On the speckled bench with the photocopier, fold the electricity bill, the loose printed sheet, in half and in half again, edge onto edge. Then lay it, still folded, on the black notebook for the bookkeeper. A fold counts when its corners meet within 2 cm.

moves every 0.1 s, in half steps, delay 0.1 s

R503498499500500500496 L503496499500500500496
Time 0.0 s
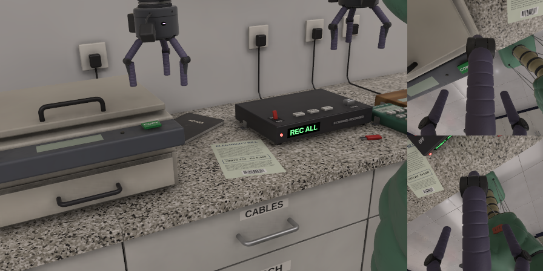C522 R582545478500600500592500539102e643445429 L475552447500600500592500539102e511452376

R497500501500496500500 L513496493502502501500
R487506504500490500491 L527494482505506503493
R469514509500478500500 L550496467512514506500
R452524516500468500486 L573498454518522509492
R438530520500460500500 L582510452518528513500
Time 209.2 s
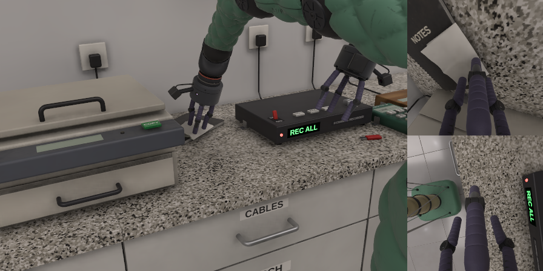C522 R570579471458590489436479574060e642458443 L489603520473594521574534442034e524508430

hold
hold
hold
L508496506
L515496519502500501497
L528498537503500504500
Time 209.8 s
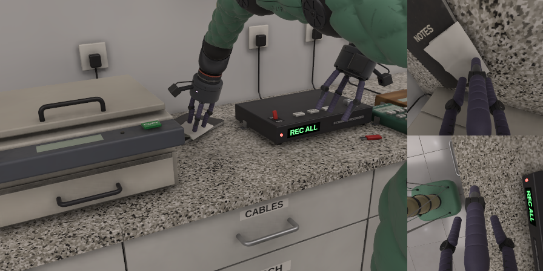C522 R570579471458590489436479574060e642458443 L490602521473594521574534442034e525508430

L536498549504500504500
L537504550
L532508543503500504500
L520518526
L513522513
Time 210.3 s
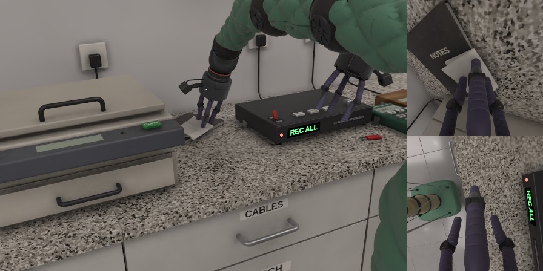C522 R570579471458590489436479574060e642458443 L496604531471593522573536443031e532520435

L506522501
L504520497502500501500
L504516493
L505514494
L505510494
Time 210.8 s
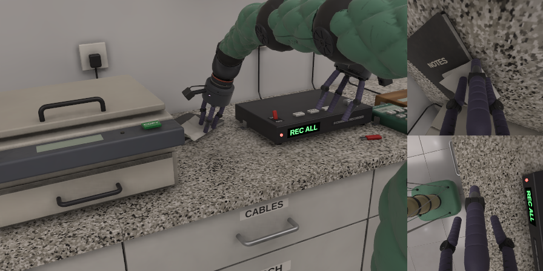C522 R570579471458590489436479574060e642458443 L497609531471593523573537443031e534524436

L503508495
L503508495
L500506496
hold
hold
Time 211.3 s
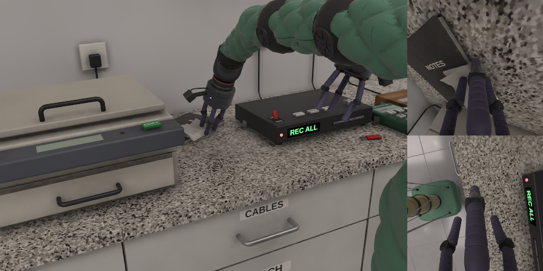C522 R570579471458590489436479574060e642458443 L498610531470593523573537443031e534525436

hold
L501500494
L501498494500500500503
L502494492
L502486492
L500478491502500501500
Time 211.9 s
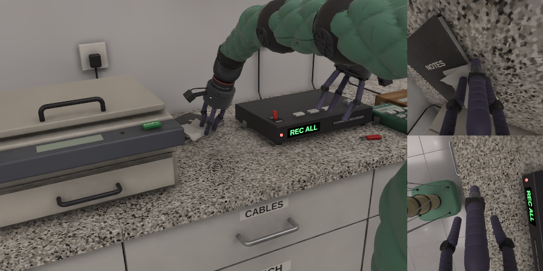C522 R570579471458590489436479574060e642458443 L498610531470593523573537443032e534524436

L496468489504500504500
L489464486507500508500
L479460480508500511500
L465462476511500514500
L456462471512500515500e468440479
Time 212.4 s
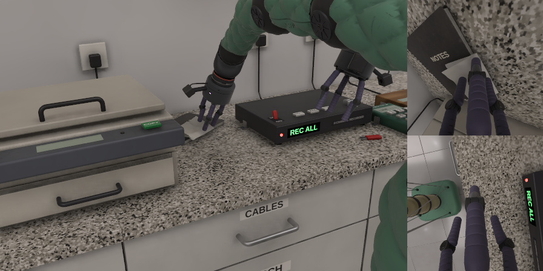C522 R570579471458590489436479574060e642458443 L495604529466590526571543444034e530512433

L457468474512500515500e471448478
L466476478510500512500
L480484486507500508500
hold
hold
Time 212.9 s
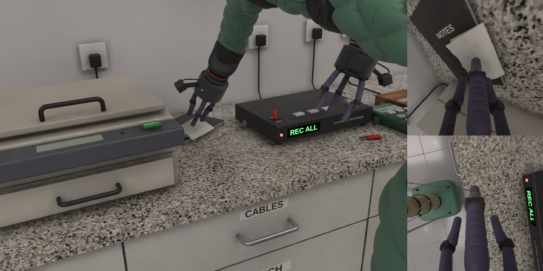C522 R570579471458590489436479574060e642458443 L488599525459585533567553448034e526504430

hold
hold
L501496507504500506500
L499494520508500511495
L499494538516500522500
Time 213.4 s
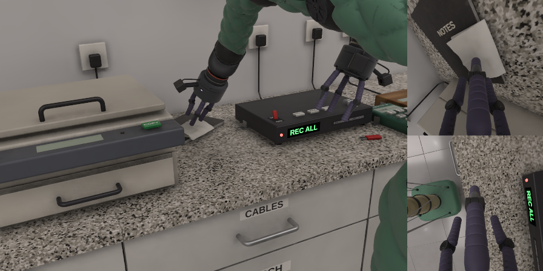C522 R570579471458590489436479574060e642458443 L488599526456583534566555449034e526504430

L497492550521500529493
L498496553523502530500
L500504545522502527500
L497514532517502520500
L497522519512500515500
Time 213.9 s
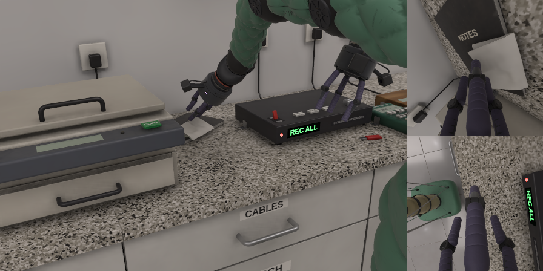C522 R570579471458590489436479574060e642458443 L487600536443569545554572457027e531513433

L495524511509500509500
L496522504507500508500
L497516501504500504500
L501514498
L501508498
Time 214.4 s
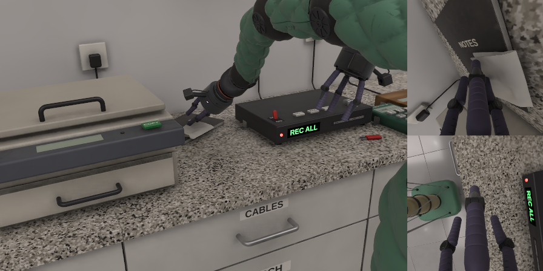C522 R570579471458590489436479574060e642458443 L486605538440564547551576460027e532520434

L498504499
L497502501
L493500501
L488498505
L484496510
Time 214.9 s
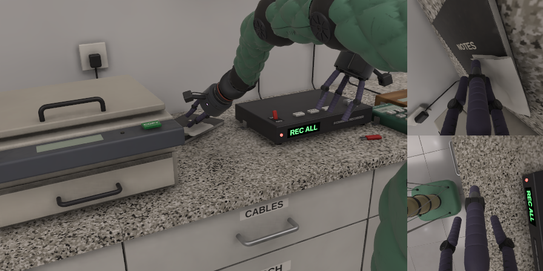C522 R570579471458590489436479574060e642458443 L485606539440564547551577460027e533522435

L480496512
L480498512
L478496512
L480496512
L482496509
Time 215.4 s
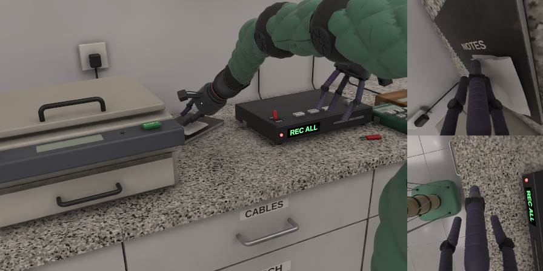C522 R570579471458590489436479574060e642458443 L481606542440564547551576460027e533529435

L487496507
L493496501
hold
hold
hold
